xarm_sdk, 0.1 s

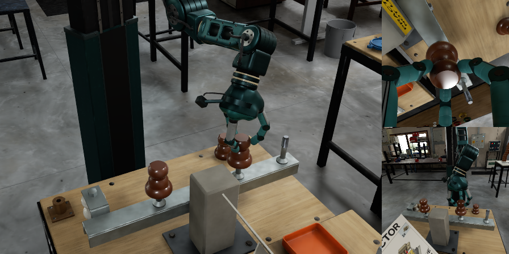R 583 -142 246, -2 14 -99, -18 97 14, 41, tips 0 -29 152, 25 14 152, -25 14 152. Base. Camera 1074 -874 878, -55 62 -56, 74 67 1
arm.set_servo_cartesian([582.5, -141.7, 246.1, 172.1, 0.0, -169.6])
arm.set_gripper_position(236)
arm.move_thumb(0.0, -28.8, 152.0)
arm.move_index(24.7, 14.3, 151.9)
arm.move_middle(-25.1, 14.5, 152.1)
base.move(0.0, 0.0, 0.0)

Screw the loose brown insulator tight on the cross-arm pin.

arm.set_servo_cartesian([582.2, -140.1, 246.0, 171.7, -0.3, -197.6])
arm.set_gripper_position(152)
arm.move_thumb(0.0, -12.8, 145.7)
arm.move_index(6.7, 3.8, 143.0)
arm.move_middle(-7.0, 4.0, 143.2)
